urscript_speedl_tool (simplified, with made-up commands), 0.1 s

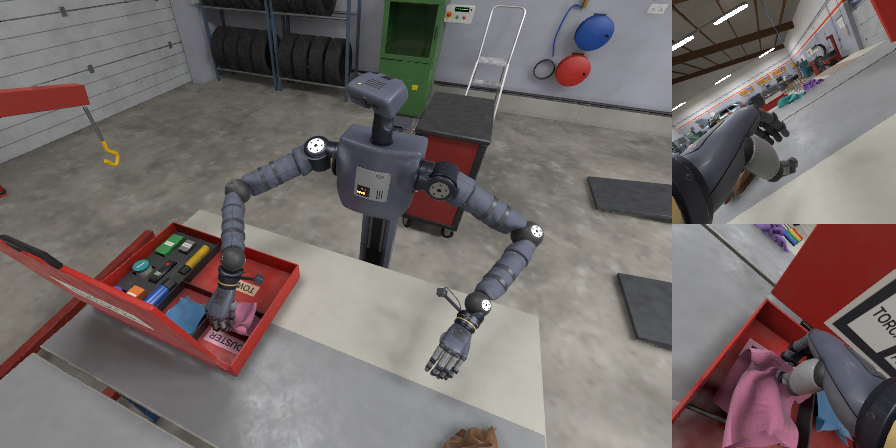R -333 916 531, 0 100 0, -39 0 -92, 2, tips 14 42 123, 21 60 125, 4 58 125, -13 55 123, -27 57 110. L 280 894 393, -45 81 -38, 45 57 69, 35, tips 15 -22 124, 21 -72 125, 4 -72 125, -13 -72 122, -28 -75 110. Base. Camera 982, 1 67 74, 100 -1 0

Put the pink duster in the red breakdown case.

right: speedl(in_tool([-0.004, 0.044, 0.021, 0.00, 0.00, 0.00]), a=5)
right: rq_move(255)
right: set_thumb([0.000, 0.000, 0.000])
right: set_index([0.000, 0.000, 0.000])
right: set_middle([0.000, 0.000, 0.000])
right: set_ring([0.000, 0.000, 0.000])
right: set_little([0.000, 0.000, 0.000])
left: speedl(in_tool([0.000, 0.000, 0.000, 0.00, 0.00, 0.00]), a=5)
left: rq_move(162)
left: set_thumb([0.000, 0.000, 0.000])
left: set_index([0.000, 0.000, 0.000])
left: set_middle([0.000, 0.000, 0.000])
left: set_ring([0.000, 0.000, 0.000])
left: set_little([0.000, 0.000, 0.000])
set_base([0.000, 0.000, 0.00])
